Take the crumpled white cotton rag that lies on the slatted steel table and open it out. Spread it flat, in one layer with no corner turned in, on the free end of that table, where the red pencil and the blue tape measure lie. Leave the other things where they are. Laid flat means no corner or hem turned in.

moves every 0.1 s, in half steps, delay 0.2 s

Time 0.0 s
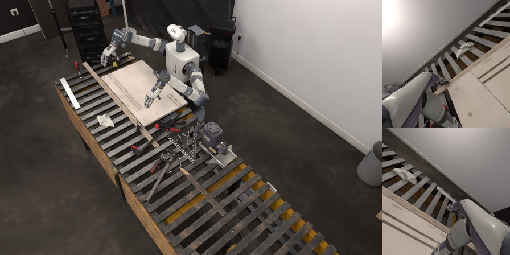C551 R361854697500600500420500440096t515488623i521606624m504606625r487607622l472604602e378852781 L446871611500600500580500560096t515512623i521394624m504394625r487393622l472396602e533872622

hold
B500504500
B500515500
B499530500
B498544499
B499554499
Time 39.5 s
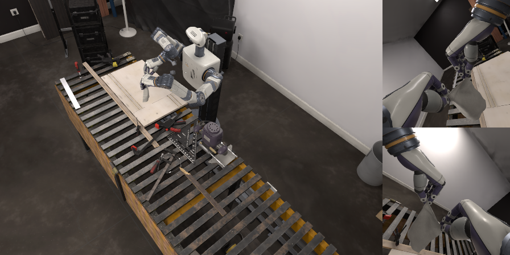C551 R444811607464591481419459459000t515543624i522551626m504545624r487547622l472549610e455798704 L443811585466592521577540451000t512454623i522451625m503449627r488453622l473452610e523838586

B499545501
B499550501
B499552501
B498556501
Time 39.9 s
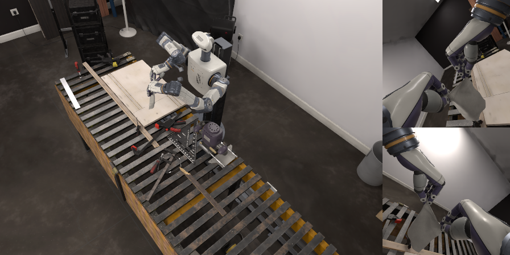C551 R456811591464591481419459459000t515543624i522551626m504545624r487547622l472549610e466798690 L455811570466592521577540451000t512454623i522451625m503449627r488453622l473452610e534838572

B498559501
R503500499 B499562501
B499563501
B499567501
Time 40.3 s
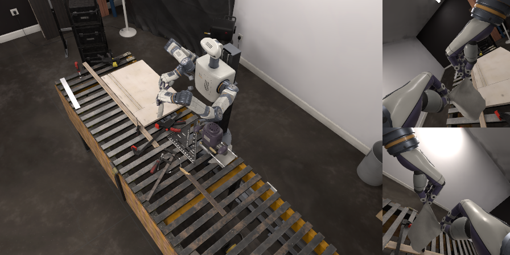C551 R472811572464591481419459459000t515543624i522551626m504545624r487547622l472549610e481798671 L471811550466592521577540451000t512454623i522451625m503449627r488453622l473452610e549838553

B499568501
B498570502
B498572502
B499573501
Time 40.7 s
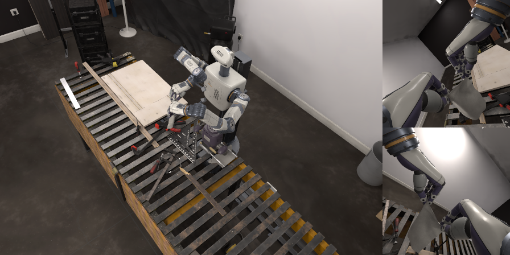C551 R490811549464591481419459458000t515543624i522551626m504545624r487547622l472549610e498798649 L489811527466592521578540451000t512454623i522451625m503449627r488453622l473452610e567838531

B499575501
B499576502
B499576502
B499577501
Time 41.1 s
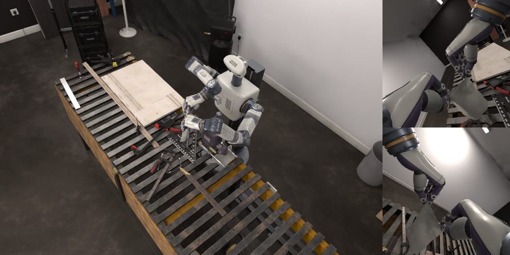C551 R510811524464591480419459458000t515543624i522551626m504545624r487547622l472549610e518798624 L509811502466592521578540452000t512454623i522451625m503449627r488453622l473452610e587838506

B499577501
B499576502
B500576502
B500576501
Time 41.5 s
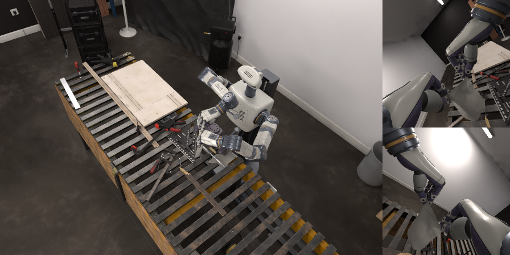C551 R531811497464591480419459458000t515543624i522551626m504545624r487547622l472549610e538798597 L530811476465591521578540452000t512454623i522451625m503449627r488453622l473452610e608838480

B499575501
B499574502
B500573502
B500570501
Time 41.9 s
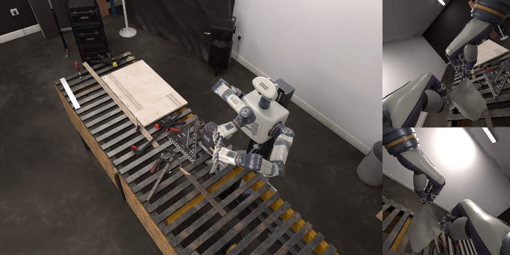C551 R551811471464591480420459457000t515543624i522551626m504545624r487547622l472549610e558798572 L551811450465592521578540453000t512454623i522451625m503449627r488453622l473452610e629838455

B500568501
B500567501
B500564501
B500561501
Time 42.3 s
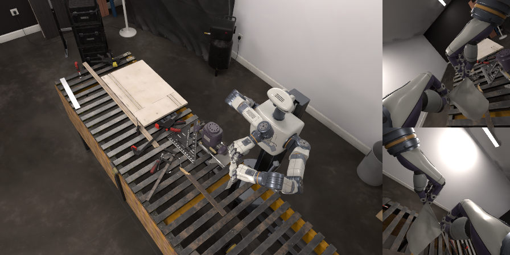C551 R571811447464591480420459457000t515543624i522551626m504545624r487547622l472549610e578798547 L570811425465592521578540453000t512454623i522451625m503449627r488453622l473452610e648838430

B500559501
B500555501
B500553501
B500549501
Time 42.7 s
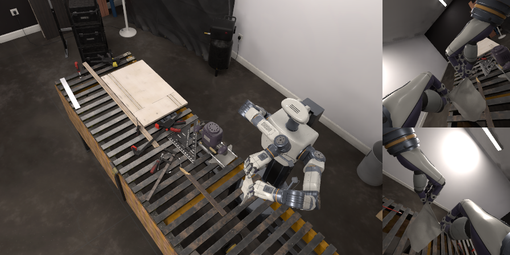C551 R587811427464591480420459457000t515543624i522551626m504545624r487547622l472549610e594798526 L587811405465591521579540453000t512454623i522451625m503449627r488453622l473452610e665838410

B500545501
B500542501
B500539501
B501534501
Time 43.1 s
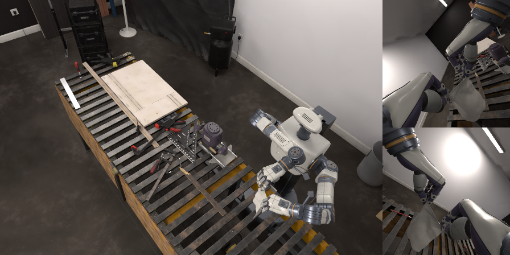C551 R600811410464591480420459456000t515543624i522551626m504545624r487547622l472549610e607798509 L600811388465591520579540453000t512454623i522451625m503449627r488453622l473452610e679838393

B501530501
R496500503501500498500 B500526501
B500522500
B500518500
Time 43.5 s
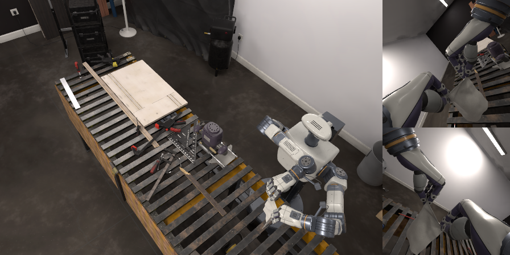C551 R609811398464591480420459456000t515543624i522551626m504545624r487547622l472549610e617798497 L609812377465591520579540454000t512454623i522451625m503449627r488453622l473452610e689838381

B500513500
B500508500
B500504500
B500504497
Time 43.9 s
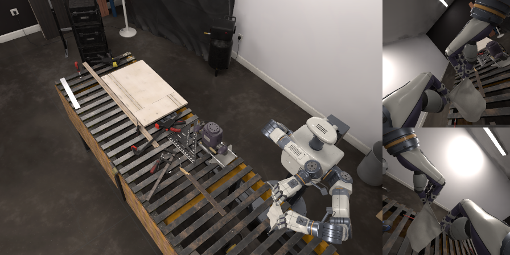C551 R614811393465591480420459456000t515543624i522551626m504545624r487547622l472549610e622798490 L614811371465591520579541454000t512454623i522451625m503449627r488453622l473452610e694838375

B500508491
B500516482
R502502496 B500525473
B500533464
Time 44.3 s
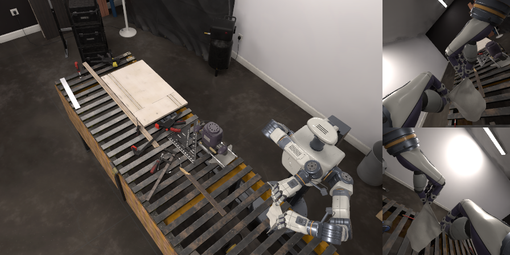C551 R613811393465591480419459458000t515543624i522551626m504545624r487547622l472549610e623798490 L613811372466592521578540452000t512454623i522451625m503449627r488453622l473452610e694838373

B498541457
B496547450
B495553444
B492559438
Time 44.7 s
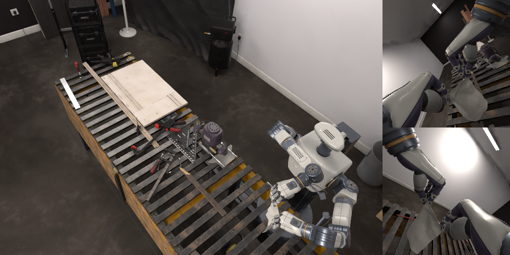C551 R611811393463591484415460467000t515543624i522551626m504545624r487547622l472549610e630798488 L608812371468592525572540444000t512454623i522451625m503449627r488453622l473452610e689838365

Lt509463476 B488563434
B485565431
B481567428
B476567427
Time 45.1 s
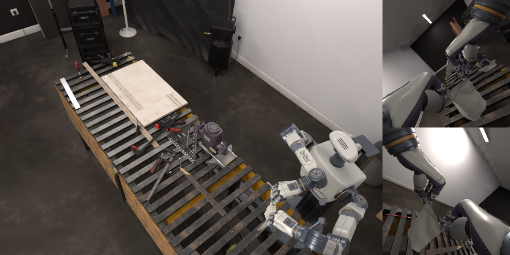C551 R611811394460591492410460483000t516543624i522551626m504545624r487547622l472549610e646798484 L604812373473592530560540431000t512454623i522451625m503449627r488453622l473452610e682838352

B473565428
B470564428
B468559431
B466555433
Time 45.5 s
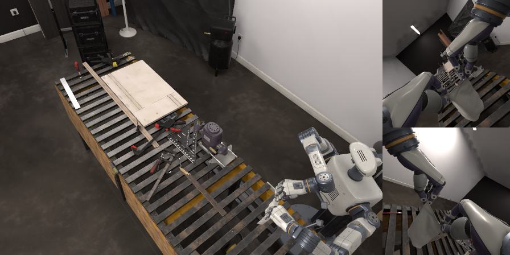C551 R616811398460591500409460503000t516544624i522551626m504545624r487547622l472549610e670798478 L605811380481592535544540420000t511454622i522452625m503449627r488453622l473452610e676838342

B466549438
B467543443
B470536449
B473530456
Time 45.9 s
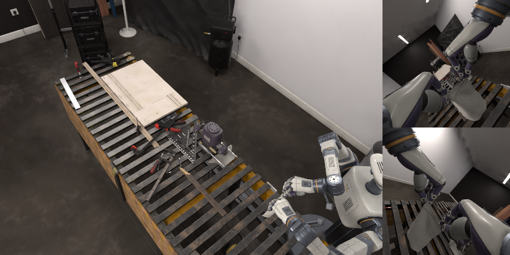C551 R627811404460591508411459520000t516544624i522551626m504546625r487547622l472549610e694798472 L612811388488592538528540413000t511454622i522452625m503449628r488453622l473452610e674838337

B476524464
B481518472
B487512480
B493506488
